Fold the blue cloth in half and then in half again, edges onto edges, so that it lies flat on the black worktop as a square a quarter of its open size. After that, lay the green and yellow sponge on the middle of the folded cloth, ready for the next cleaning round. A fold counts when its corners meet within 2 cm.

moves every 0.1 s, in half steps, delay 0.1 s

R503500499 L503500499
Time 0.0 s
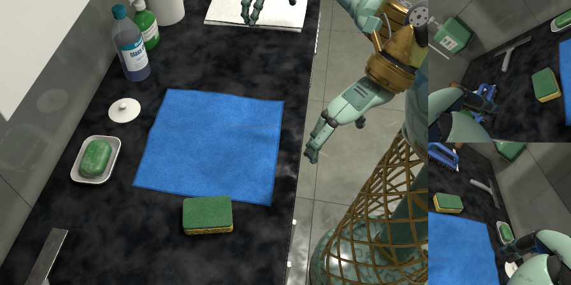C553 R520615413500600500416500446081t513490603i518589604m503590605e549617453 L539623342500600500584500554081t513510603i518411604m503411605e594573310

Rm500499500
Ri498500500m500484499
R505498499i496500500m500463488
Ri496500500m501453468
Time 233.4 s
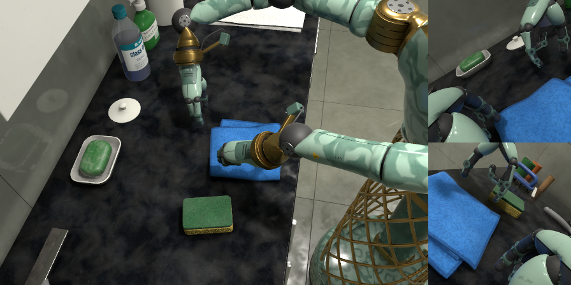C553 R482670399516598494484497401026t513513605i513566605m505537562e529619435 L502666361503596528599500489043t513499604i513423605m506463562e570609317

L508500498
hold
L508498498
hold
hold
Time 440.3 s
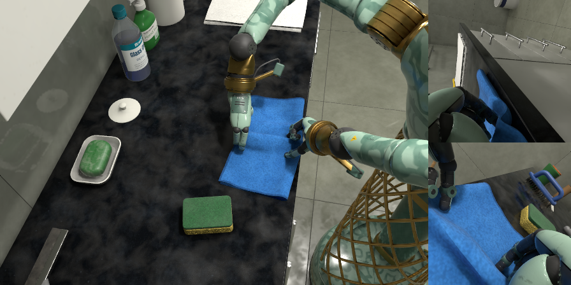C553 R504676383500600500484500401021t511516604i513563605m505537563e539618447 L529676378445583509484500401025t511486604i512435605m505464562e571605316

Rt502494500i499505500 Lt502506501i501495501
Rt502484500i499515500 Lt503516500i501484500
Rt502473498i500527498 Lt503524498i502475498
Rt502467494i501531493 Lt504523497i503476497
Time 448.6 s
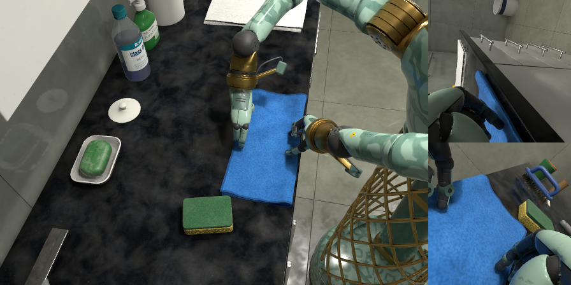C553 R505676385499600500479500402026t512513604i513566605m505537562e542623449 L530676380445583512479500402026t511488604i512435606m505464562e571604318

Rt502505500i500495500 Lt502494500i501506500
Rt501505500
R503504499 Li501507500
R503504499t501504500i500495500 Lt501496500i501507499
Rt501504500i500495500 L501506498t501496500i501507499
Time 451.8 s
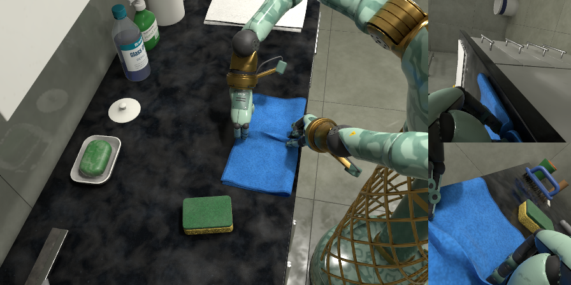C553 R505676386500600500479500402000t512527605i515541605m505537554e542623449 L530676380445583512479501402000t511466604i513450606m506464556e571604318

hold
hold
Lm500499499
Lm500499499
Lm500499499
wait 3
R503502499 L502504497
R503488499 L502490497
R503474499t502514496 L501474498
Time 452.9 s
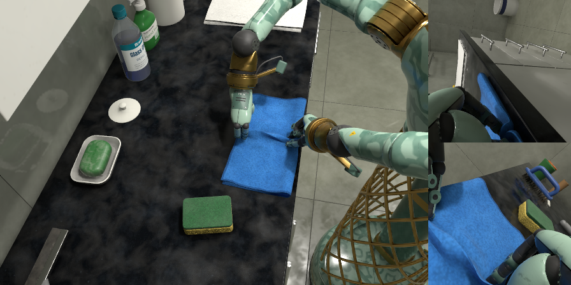C553 R505675386500600500479500402000t512527605i515541605m505538553e542623449 L530676380445583512479500402000t511466604i513450605m506462553e571604318

R505460499 L502460501
R510454499 L506454501e512462514
R510458499 L506460501
R509470501i502490496 L504472500
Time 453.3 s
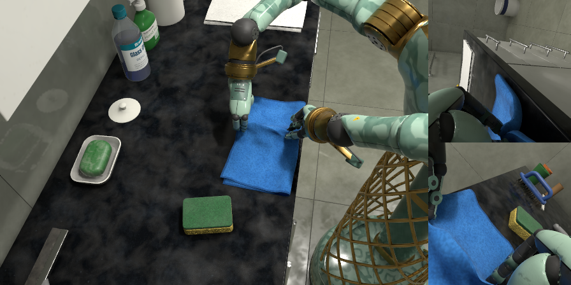C553 R505667385500600500479500402000t512528605i515541605m505538553e543625449 L529667380446583512479500402000t511466604i513451605m506462553e573597320

R504486500 L503486499
R503496499
Rt500513496
hold
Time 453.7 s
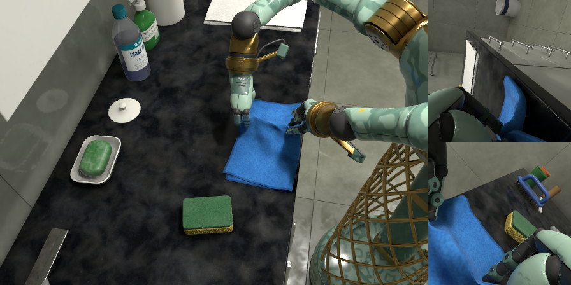C553 R505664385500600500479500402000t514528605i519540605m505538553e543624449 L529665381446583512479500402000t511466604i513451605m506462553e575593321

hold
hold
R505486503 L504486500504500500500
R506472506 L505472503508502498500
R507464509 L506464506511502497500
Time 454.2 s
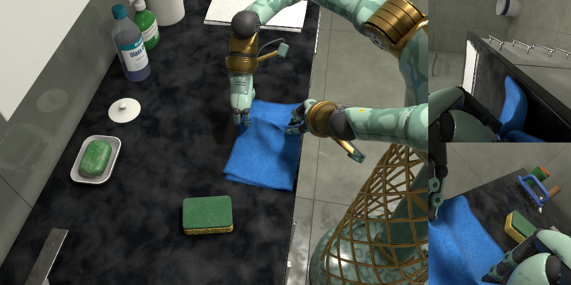C553 R505663386500600500479500402000t514528605i519540605m505538553e543624449 L529664381446583513479501402000t511466604i513451605m506462553e575593320

R507460509 L505460507513500498500
R507466509500502500500 L506466506510500499500
R506474506 L505474503508500498500
R503486502 L503486502
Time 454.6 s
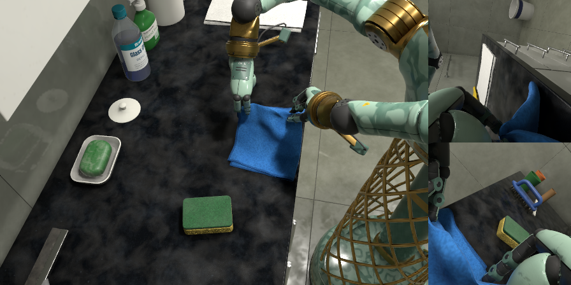C553 R505655388500600500478500402000t514528605i519540605m505538553e544625450 L530656382447583520478509403000t511466604i513451605m506462553e577590319

hold
hold
hold
L505500499
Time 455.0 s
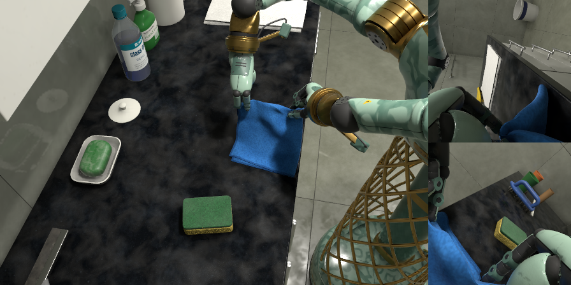C553 R505654388500600500478500402000t514528605i519540605m505538553e543624450 L530654383448583521479511403000t511466604i513451605m506462553e577589319

R506496501 L505498499502500501500
R507484504 L505484503504502500500
R505468507 L506470506508502498500
R506458510 L507460509511500497500
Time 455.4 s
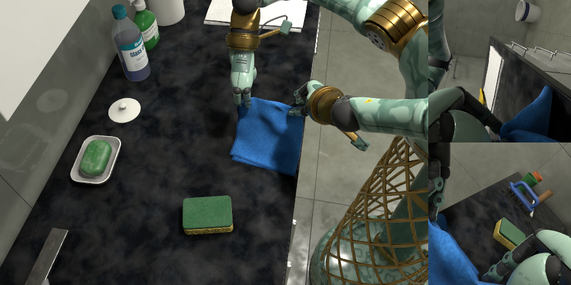C553 R506651388500600500478500402000t514528605i519540605m505538553e544625450 L530652383448582523478514403000t511466604i513451605m506462553e578588318

R507454511 L507454509513500498500e506494494
R507460511502502501500 L507460509513502498500
R505468507 L504470505510500499500
R505482503 L505484503
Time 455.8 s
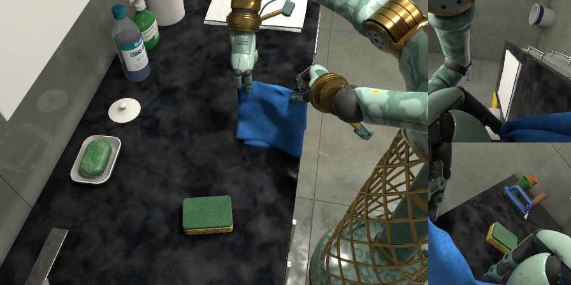C553 R506642391499600500477500403000t513528605i519540605m505538553e543623449 L530643386450581531478522405000t511466604i513451606m506462553e580586317

hold
L503500499
L503500499
hold
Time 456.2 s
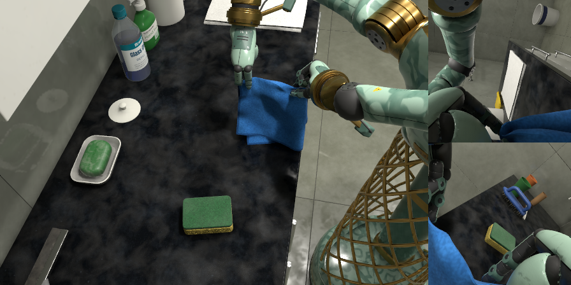C553 R506641391499600500477500403000t513528605i519540605m505538553e543622449 L530641386450581532478523405000t511466604i513451606m506462553e580585316

hold
hold
hold
hold
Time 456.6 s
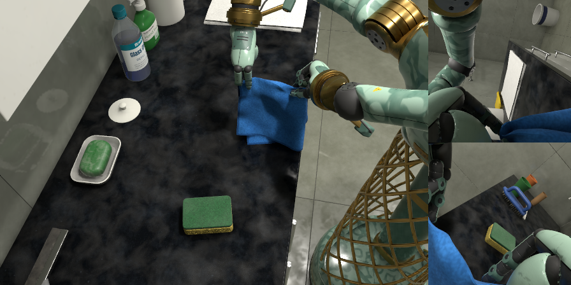C553 R506641391499600500477500403000t513528605i519540605m505538553e543622449 L530641386450581532478523405000t511466604i513451606m506462553e580585316

hold
hold
hold
hold
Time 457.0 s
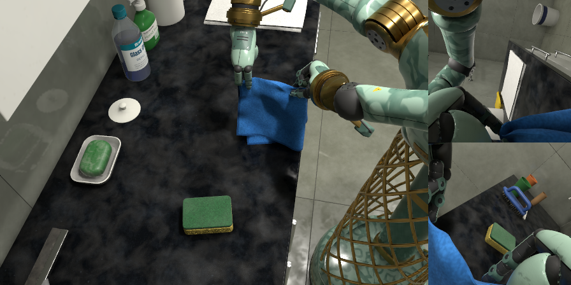C553 R506641391499600500477500403000t513528605i519540605m505538553e543622449 L530641386450581532478523405000t511466604i513451606m506462553e580585316

hold
hold
hold
hold
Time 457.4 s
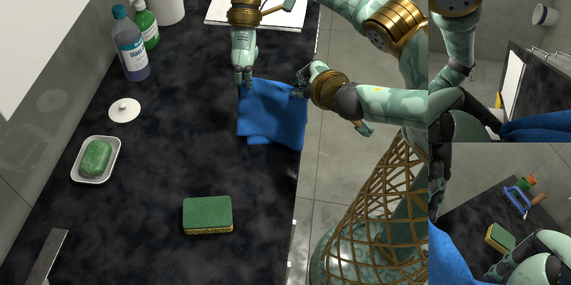C553 R506641391499600500477500403000t513528605i519540605m505538553e543622449 L530641386450581532478523405000t511466604i513451606m506462553e580585316

hold
hold
hold
hold
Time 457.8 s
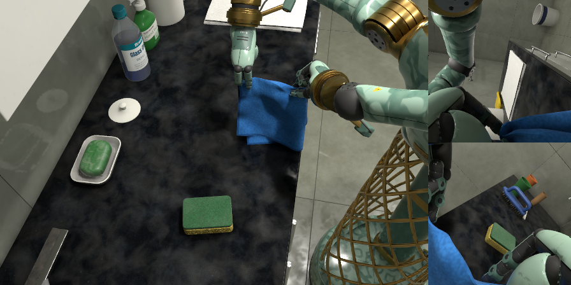C553 R506641391499600500477500403000t513528605i519540605m505538553e543622449 L530641386450581532478523405000t511466604i513451606m506462553e580585316

hold
hold
R504506498
R504514498 L504502498497500501500
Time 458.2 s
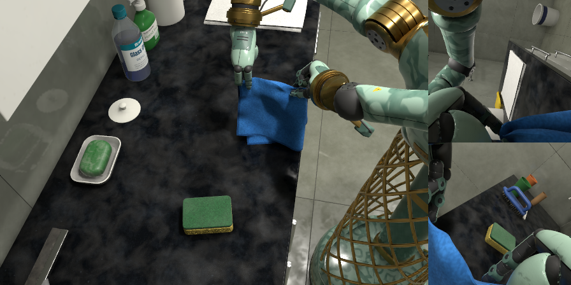C553 R506641391499600500477500403000t513528605i519540605m505538553e543622449 L530641386450581532478523405000t511466604i513451606m506462553e580585316

R504518498 L504504498
R506516497 L504504498497500501500
R505516496e504496505 L505504496497500501500
R505516496e503496502 L505506496497500501500
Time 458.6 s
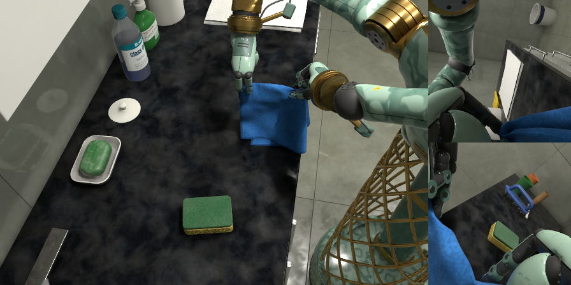C553 R506645391499600500477500403000t513528605i519540605m505538553e543623449 L530642385450581530478521405000t511466604i513451606m506462553e580585317

R505516496 L505510496497500501500
R503514495 L503514495495502501500
R500512496 L502516497
R502512497 L502516497496500502500
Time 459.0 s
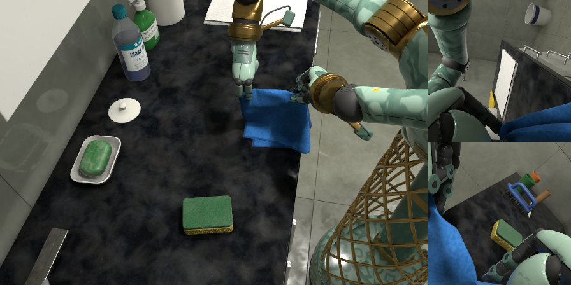C553 R506648390499600500477500403000t513528605i519540605m505538553e544623450 L530645385449582528477518404000t511466604i513451606m506462553e580585318

R503512495 L503518495495498501500
R503512495 L505516496
L505508496497500501500
hold
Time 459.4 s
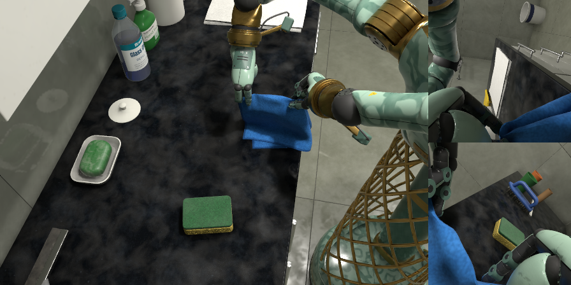C553 R506651389500600500477500403000t513528605i519540605m505538553e544624450 L530648384449582525478515404000t511466604i513451606m506462553e579587318

hold
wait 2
R503488499 L503492499502500501500
R500476500 L502486501503500499500
R500470500 L501482498503500499500
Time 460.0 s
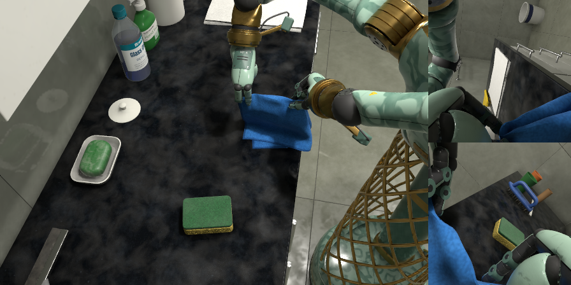C553 R506650389499600500477500403000t513528605i519540605m505538553e544623450 L530647384449582525477515404000t511466604i513451606m506462553e579586318

R500470500 L501482498504500500500
R498470499 L499480497505500499500
R497472498 L498480496505500499500
R491476495 L494480494507500500500
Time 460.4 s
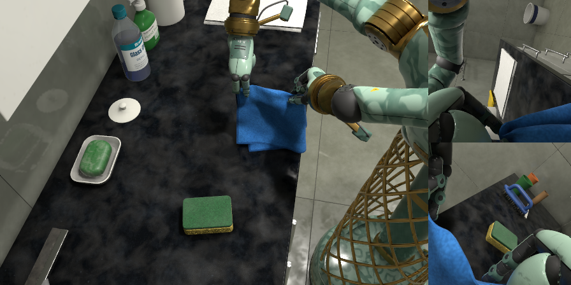C553 R505644389499600500477500403000t513528605i519540605m505538553e542620449 L529643384449582528477518404000t511466604i513451606m506462553e580585318

R490480494 L493482491510500499500
R494488494 L495490493
hold
hold
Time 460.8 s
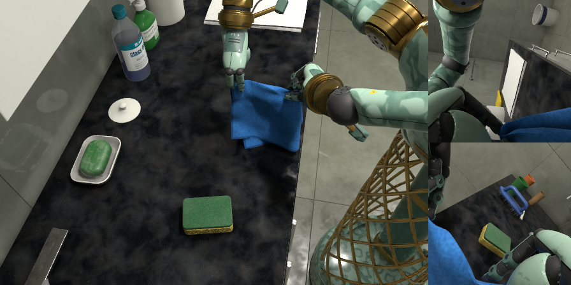C553 R502640388500600500477500403000t513528605i519540605m505538553e540616447 L527640383450581532477523405000t511466604i513451606m506462553e581585317

hold
hold
hold
hold
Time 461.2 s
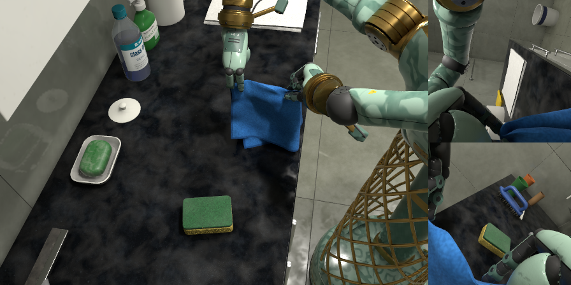C553 R502640388499600500477500403000t513528605i519540605m505538553e540616448 L527640383450581532477523405000t511466604i513451606m506462553e580585317

hold
hold
hold
R504498500
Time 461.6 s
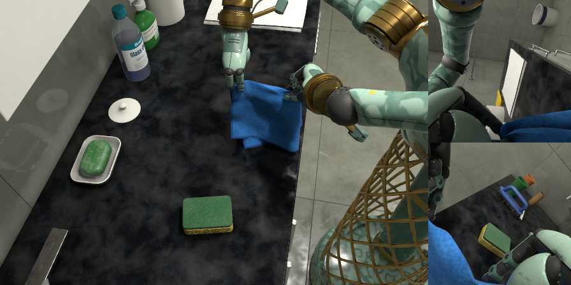C553 R502640388499600500477500403000t513528605i519540605m505538553e540616447 L527640383450581532477523405000t511466604i513451606m506462553e580585317

hold
hold
hold
hold
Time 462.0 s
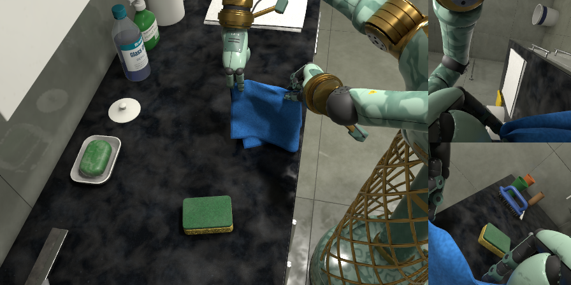C553 R502640388499600500477500403000t513528605i519540605m505538553e540616447 L527640383450581532477523405000t511466604i513451606m506462553e580585317

hold
hold
hold
hold
